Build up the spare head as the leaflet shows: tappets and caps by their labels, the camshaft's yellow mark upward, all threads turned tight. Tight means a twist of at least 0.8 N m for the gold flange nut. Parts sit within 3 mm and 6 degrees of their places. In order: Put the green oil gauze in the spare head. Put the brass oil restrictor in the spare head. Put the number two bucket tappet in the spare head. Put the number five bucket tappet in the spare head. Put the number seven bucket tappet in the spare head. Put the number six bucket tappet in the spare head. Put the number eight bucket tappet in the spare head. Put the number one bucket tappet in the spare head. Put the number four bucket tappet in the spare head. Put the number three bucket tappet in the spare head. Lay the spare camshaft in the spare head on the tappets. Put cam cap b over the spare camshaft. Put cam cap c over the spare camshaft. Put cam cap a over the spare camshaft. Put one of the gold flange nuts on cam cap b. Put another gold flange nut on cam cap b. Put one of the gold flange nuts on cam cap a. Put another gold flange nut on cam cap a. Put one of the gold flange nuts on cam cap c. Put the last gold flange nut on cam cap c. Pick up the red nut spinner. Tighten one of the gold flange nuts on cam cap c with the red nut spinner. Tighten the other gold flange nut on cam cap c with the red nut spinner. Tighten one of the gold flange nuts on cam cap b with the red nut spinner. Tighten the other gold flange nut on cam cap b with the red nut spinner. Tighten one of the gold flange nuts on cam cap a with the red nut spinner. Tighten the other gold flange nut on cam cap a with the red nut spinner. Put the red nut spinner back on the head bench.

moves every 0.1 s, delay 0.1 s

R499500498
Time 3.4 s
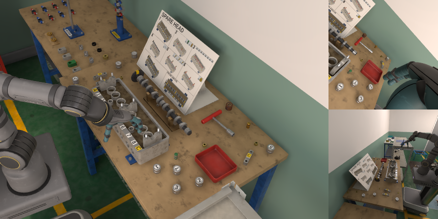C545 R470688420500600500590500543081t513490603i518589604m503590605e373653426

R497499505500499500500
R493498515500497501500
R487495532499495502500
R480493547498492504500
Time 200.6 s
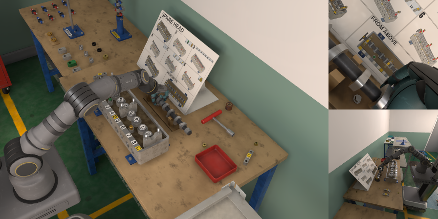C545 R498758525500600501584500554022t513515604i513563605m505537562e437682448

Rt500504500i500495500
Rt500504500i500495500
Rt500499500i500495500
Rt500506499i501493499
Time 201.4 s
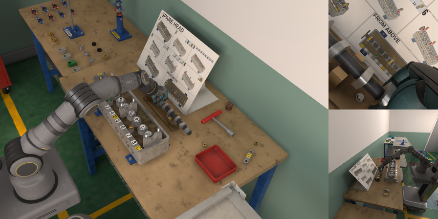C545 R498761525499600500584501554007t513525603i513552604m506537557e438683448

Rm500500498
Rm500500498
Rm500500498
R500490499
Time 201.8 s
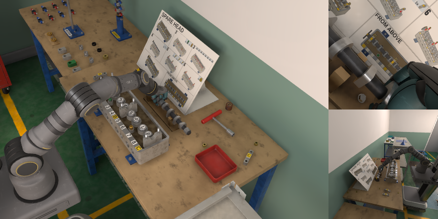C545 R498761526500600500584500554005t514526603i514549603m505538554e438683448

R500486499i506472484m500500499
R500480499
R500476498500500500500
R499475498
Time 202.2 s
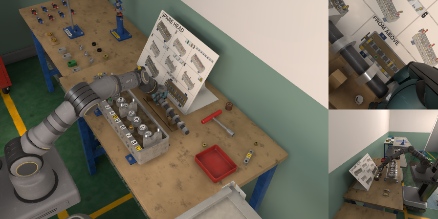C545 R498758526500600500584500554004t515527603i514547603m505539552e437682448

R499474498
R499480499
hold
hold
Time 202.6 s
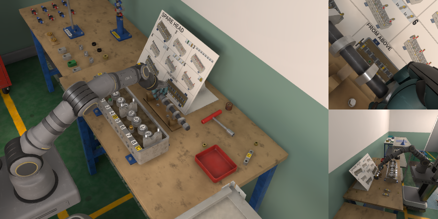C545 R498753526500600500584500554004t515527603i514547603m505539552e437680447

hold
hold
hold
R498493498
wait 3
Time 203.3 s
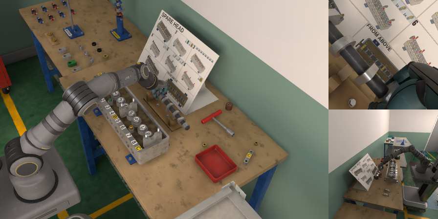C545 R498753526500600500584500554004t515527603i514547603m505539552e436680447

hold
R499484498
R499473498500499499500
R499461498499498499500
R499454498
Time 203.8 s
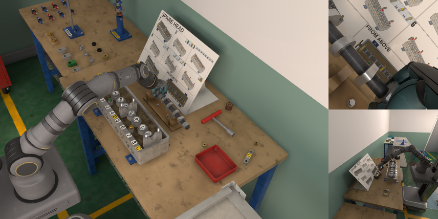C545 R497750526500600499584500554004t515527603i514547603m505539552e435678446

R499451498498498499500
R499450498
R496450496498498498500
R492452494
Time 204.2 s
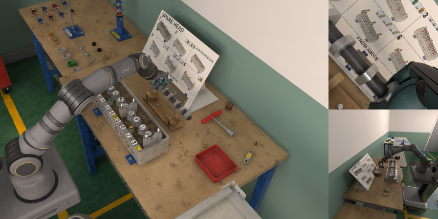C545 R498736525501600497583500556004t515527603i514547603m505539552e433675444

R484457488499498499500
R476465483499499499500
R470476478e478475477
R465485476
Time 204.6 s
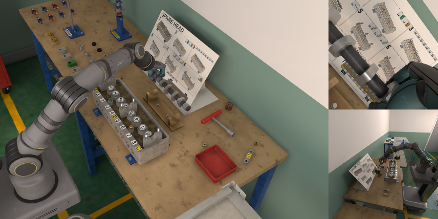C545 R494726523503600496582500557004t515527603i514547603m505539552e430671441

R464491474
R463493474
R463494473
R462495474
